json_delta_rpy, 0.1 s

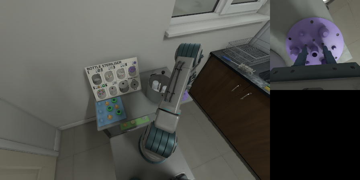R 404 -438 21, 0 0 -100, -50 -87 0, 44. Base. Head -18 52. Camera -5 126 781, 58 -19 -79, -31 -95 0

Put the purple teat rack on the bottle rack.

{"arm": {"position": {"x": -0.7, "y": 0.1, "z": 0.4}, "rotation": {"roll": -0.1, "pitch": 0.0, "yaw": 0.6}, "grip": 0.09}}
